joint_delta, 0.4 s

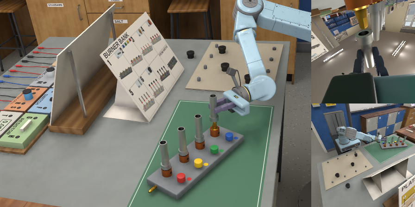R joints 7 70 63 127 17 -88 149, 506 384 125, 72 69 -1, -69 72 -1, 20. Torso joints 518. Base. Camera 257 1522 860, 31 -80 -52, -95 -30 -11

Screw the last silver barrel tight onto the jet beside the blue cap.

R498506498500499495500492
